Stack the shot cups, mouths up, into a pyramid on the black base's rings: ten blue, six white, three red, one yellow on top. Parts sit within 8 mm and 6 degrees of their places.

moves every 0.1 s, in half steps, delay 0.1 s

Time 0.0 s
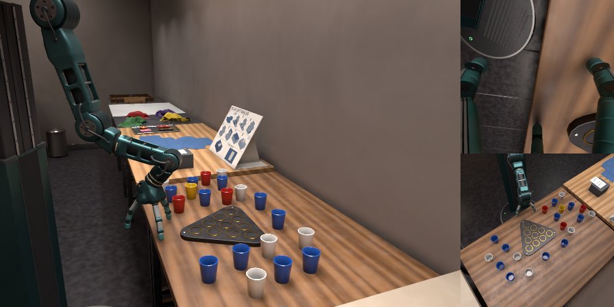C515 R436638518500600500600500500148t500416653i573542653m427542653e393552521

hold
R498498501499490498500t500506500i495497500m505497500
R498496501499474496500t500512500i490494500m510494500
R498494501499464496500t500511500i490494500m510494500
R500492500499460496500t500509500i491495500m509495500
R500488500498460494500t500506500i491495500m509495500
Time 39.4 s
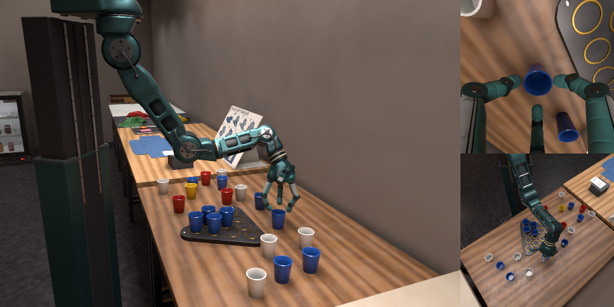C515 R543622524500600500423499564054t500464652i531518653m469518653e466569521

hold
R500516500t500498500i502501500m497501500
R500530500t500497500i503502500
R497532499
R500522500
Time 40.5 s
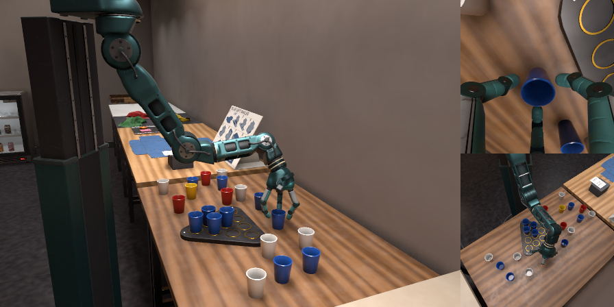C515 R543628524500600500423500564058t500463652i533519653m468518653e465570521

Rt500505500i495497500m505497500
Rt500501500i498499500m502499500
Rt500505499i494496498m506496498
Rt500508497i490494496m510494496
Ri490494496m511494496
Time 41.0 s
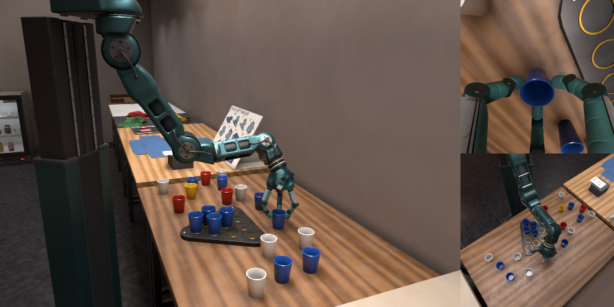C515 R543628524500600501423500564045t500468652i527516652m474515652e465570521

R500498500t500507498
R497484499
R493466498m509495497
R466454492t500507498
R436452485
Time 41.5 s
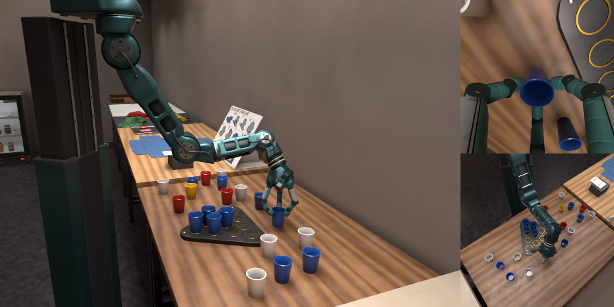C515 R542623524500600501423500564043t500469652i526515652m475515652e463571520

R413456480498498501500
R405462479
R403482479
R409502479
R436522485
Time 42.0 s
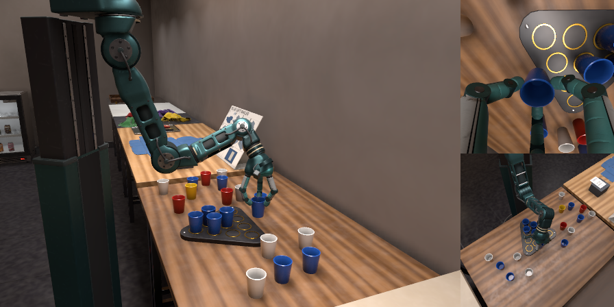C515 R520615519501600500423501563043t500469652i526515652m475515652e443579516

R468532492
R491526497
R498512501501500502500
hold
hold
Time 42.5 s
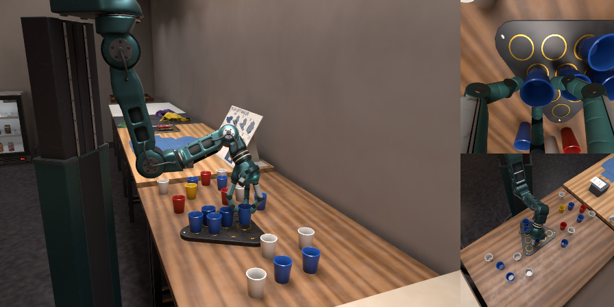C515 R514620517500600500423500563043t500469652i526515652m475515652e438580515

R500512500
R500524500
R499524498
R500514500
hold
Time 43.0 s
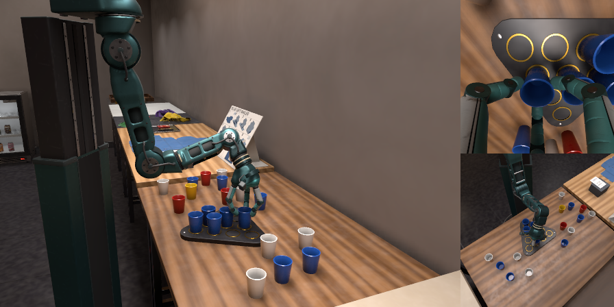C515 R514623517500600500423500563043t500469652i526515652m475515652e437580514

hold
hold
Rt500504499i495497499m505498499
Rt500501500i499500500m501500500
Rt500499500i501500500m499500500
Rt500498500i501501500m499501500
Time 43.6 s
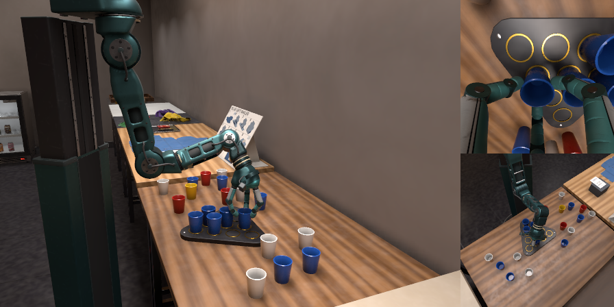C515 R514624517500600500423500563046t500468652i528516652m474515652e437580514

Rt500498500i502501500m498501500
Rt500497500i502501500m498501500
Rt500498500
Rt500499500
Rm499501500
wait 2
R500496500
R500486500
R500472500m499501500
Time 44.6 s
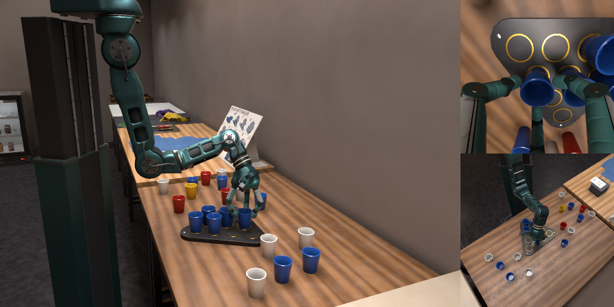C515 R514623517500600500423500563052t500465652i530517652m471517652e437580514

R502456493t500499500i501501500
R506440481500502500500
R515444457500504500500m499501500
R524470427500506500500
R530494406500508500500
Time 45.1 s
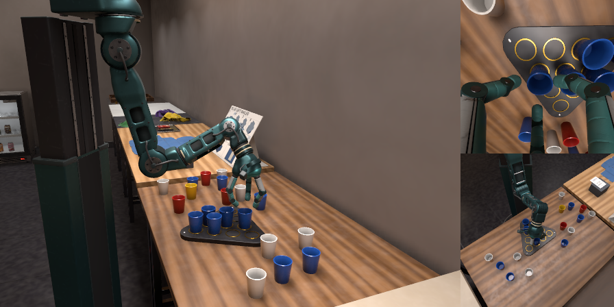C515 R516611512500600500424500565054t500464652i531518652m469518652e442579513

R532504399500508500500
R534504398498506501500
R534506398498504501500
R534508398
R533510401499502498500
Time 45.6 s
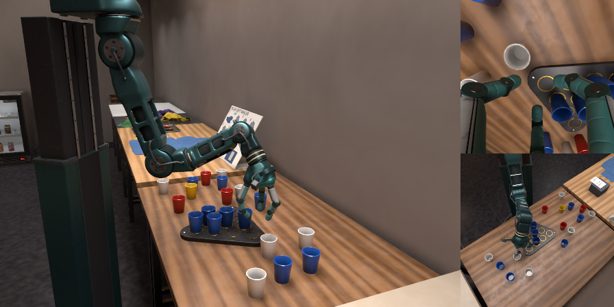C515 R524612486500600500427499569054t500464652i531518652m469518652e451576506

R533512401
R533514401
R531518403
R531522408497498499500
R525526422497496499500
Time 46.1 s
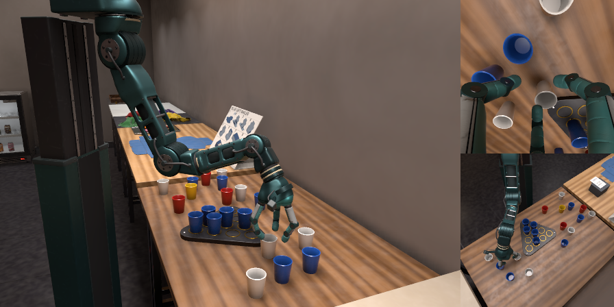C515 R533616460500600501428499569054t500464652i531518652m469518652e461571495

R519530448
R510524472
R503512491
hold
R501500502500500500500
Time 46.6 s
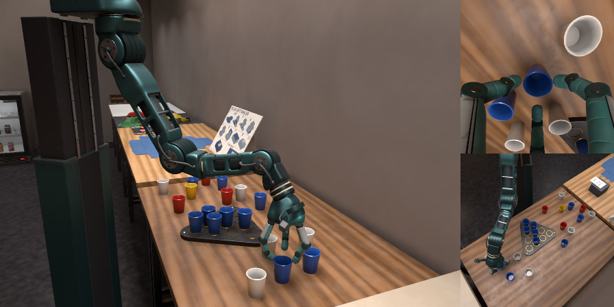C515 R536622451500600500427500568054t500464652i531518652m469518652e464568491

hold
R500500500
R500508500t500497500i503502500m497502500
R498524501
R498532501m498501500
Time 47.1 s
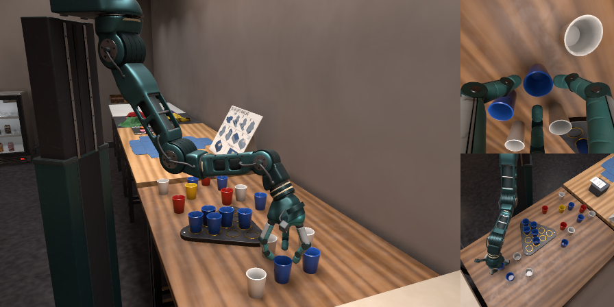C515 R536623451500600500426500568057t500463652i532518652m468519653e464568491

R500528500
R502516499
R500506500
hold
hold
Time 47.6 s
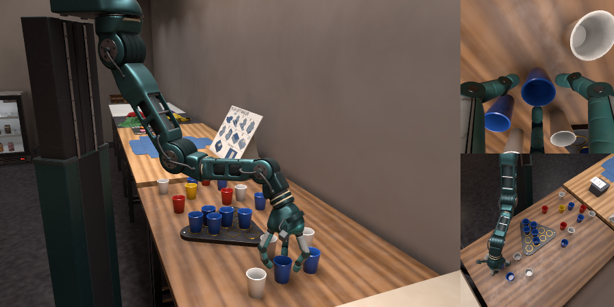C515 R536628451500600500427500568061t500461652i534519652m466519653e463568491

R500500500
Rt500502500i498499500m503499500
Rt500504500i496498500m504497500
Rt500504500
Rt500504500i496498500m504497500
Rt500504500i496498500m504497500
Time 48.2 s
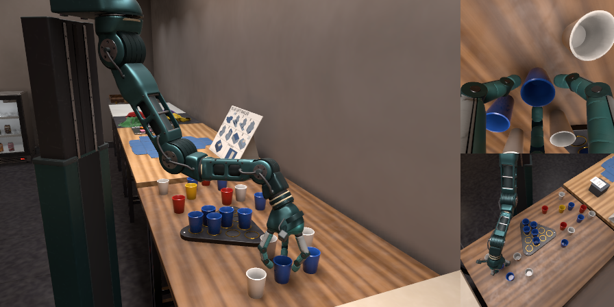C515 R536628451500600500427500568053t500465652i531518652m470517653e463568491

Rt500504500i496498500
Rt500502500i497498499m503498499
Rt500505499i493496498m507496498
R500496500t500507498i490494497m510494497
R500480500i491495497m509495497
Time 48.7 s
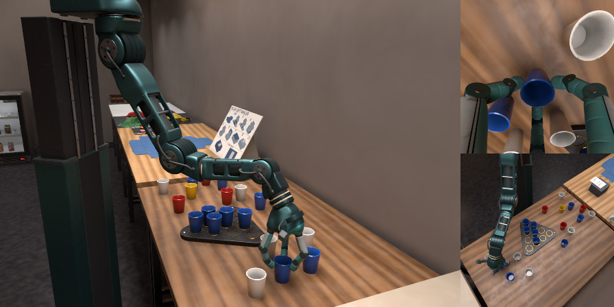C515 R536628451500600500427500568044t500469652i527516652m474515652e463568491

R499458503
R491434518
R480420536
R463428561500502500500
R453448581
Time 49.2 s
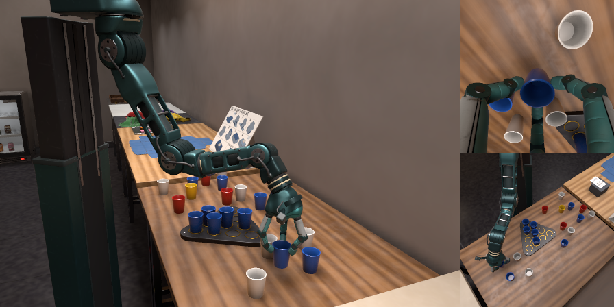C515 R533613455501600500427501568044t500469652i527515652m475515652e460571495

R445472594501502502500
R442488599
R440500600
R442506599
R442512599501496502500
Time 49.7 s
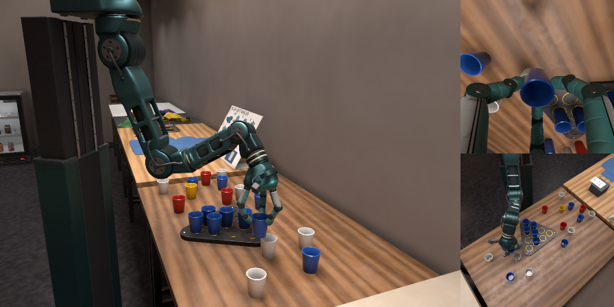C515 R519608479501600499427501569044t500469652i527515652m475515652e446578506

R442520599501494502500
R445530594503492501500
R450538586503492501500
R465544560503492501500
R480542534
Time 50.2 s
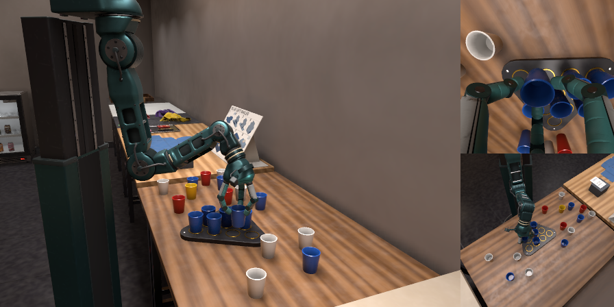C515 R505615503500600500424501564044t500469652i527515652m475515652e429581511

R494528513
hold
hold
hold
R498512501
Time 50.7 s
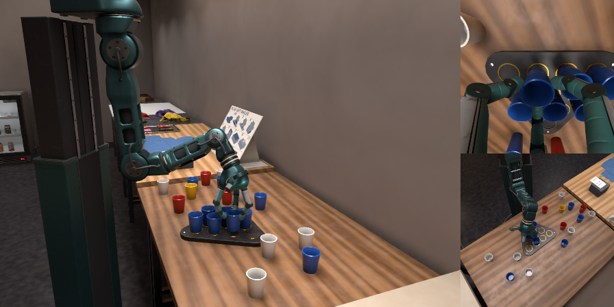C515 R504620505500600500423500563044t500469652i527515652m475515652e427581511

R498524501
R498524501
R500514500
hold
R500502500
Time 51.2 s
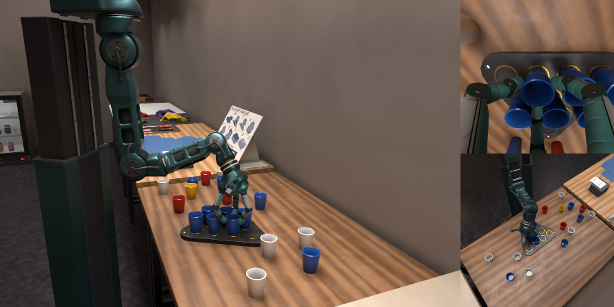C515 R504624505500600500423500563044t500469652i527515652m475515652e426581511

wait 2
Rt500503499i496497499m504497499
Rt500499500i500500501m501500500
Ri501500500m499500500
Rt500498500i501501500m499501500
Rt500498500i502501500m498501500
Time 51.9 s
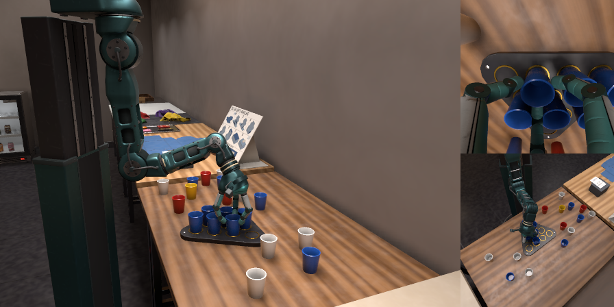C515 R504624505500600500423500563046t500468652i528516653m474515653e426581511

Rt500497500i503501500m498501500
Rm498501500
Rm498501500
Rm498501500
hold
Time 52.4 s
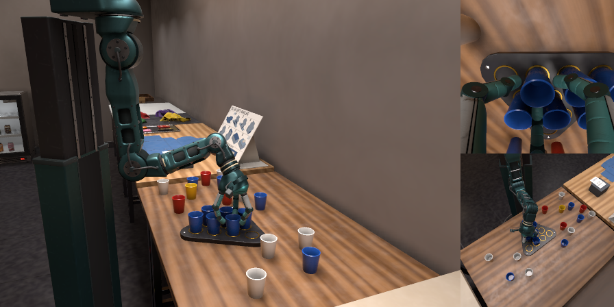C515 R504624505500600501423500563052t500465652i530518653m471517653e426581511

R500498500
R500494500
R500484500
R500470500m499500500
R497448505498498501500
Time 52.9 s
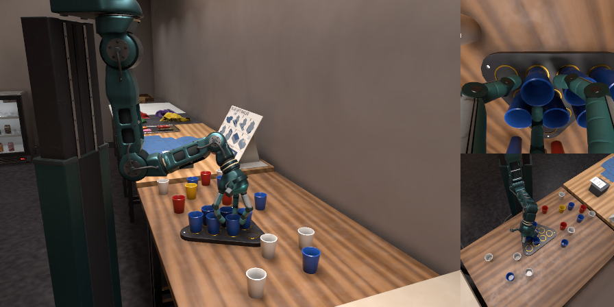C515 R504622505500600501423500564053t500465652i531518653m470517653e427581511

R493428517498496501500
R483428544500492500500t500499500
R470452575500486500500
R460478597501482502500
R457494605501480502500
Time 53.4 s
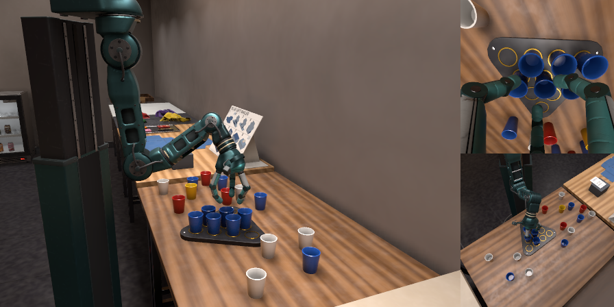C515 R499607516501600499418501558054t500464652i531518653m469518653e428581513

R455500605501478502500
R455506605501476502500
R457508605503476501500
R457510607503476501500
R457512607503476501500
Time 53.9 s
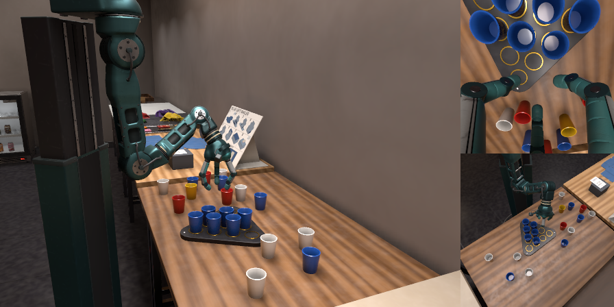C515 R488608543500600499408501540054t500464652i531518653m469518653e426581514

R457514607503476501500
R457514607503478501500
R457514607503480501500
R457516605501484502500
R457516605501486502500
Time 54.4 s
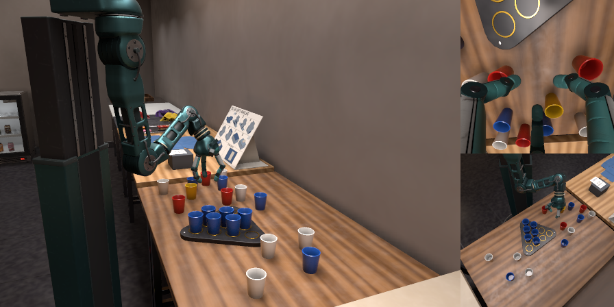C515 R477611570500600500402500522054t500464652i531518653m469518653e429580523

R457518607503488501500
R457520607502488499500
R458522602502490499500
R459524598
R466528583503496501500
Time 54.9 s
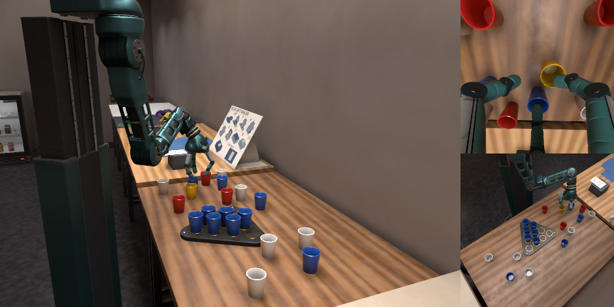C515 R466616596501600499401501512054t500464652i531518653m469518653e430576540

R476530561
R486524534
R494512515
hold
hold
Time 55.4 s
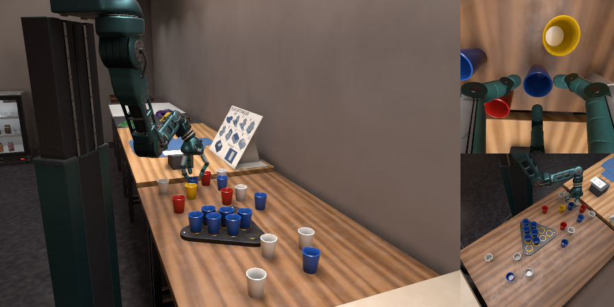C515 R461622608500600500401500511054t500464652i531518653m469518653e430574546

R499500498500500500500
hold
R500502500t500498500i503502500m497502500
R500514500t500497500
R500528500
R499530498
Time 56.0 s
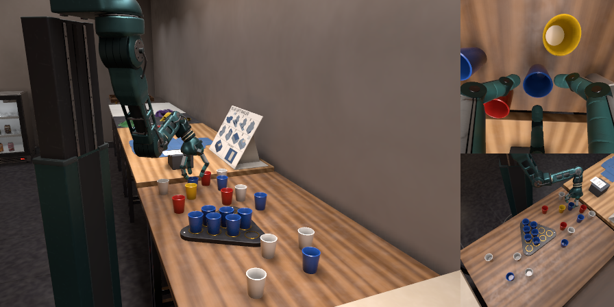C515 R461623608500600500401500511059t500462652i533519653m467519653e430574545

R500522500
R500512500
hold
hold
hold
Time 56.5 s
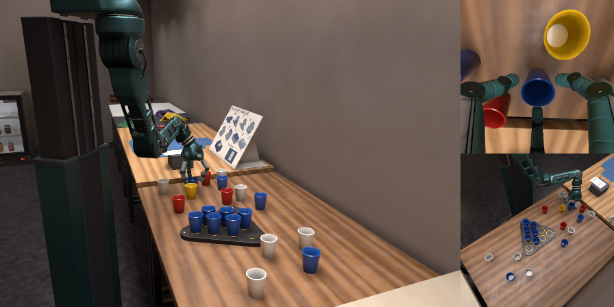C515 R461627608500600500401500511061t500461652i534519653m466519653e430574545

Rt500505500i495497500m505497500
hold
Rt500505500m505497500
Rt500505500i495497500m505497500
Rt500501500i498499500m502499500
Rt500504499i494496498m506496498
